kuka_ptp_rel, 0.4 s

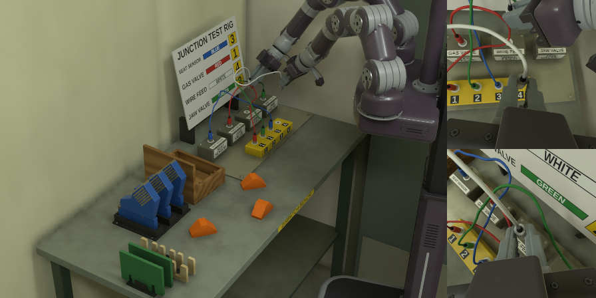R joints 25 43 56 47 74 39 -127, 578 -285 194, 52 42 -74, 63 -78 1, 15. L joints -55 37 61 40 -72 19 94, 447 -251 225, 57 -28 -77, -45 -89 -1, 14. Torso joints 903. Base. Camera -66 2074 1381, 26 -81 -52, -95 -31 0

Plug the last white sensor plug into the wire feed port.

R: PTP_REL {A1 -0.32, A2 9.92, A3 0.79, A4 -8.61, A5 7.34, A6 -0.39, A7 -4.59}
R: GRIP(0.3)
L: PTP_REL {A1 -0.81, A2 21.84, A3 -0.40, A4 -21.44, A5 -7.66, A6 2.36, A7 8.80}
L: GRIP(0.0)
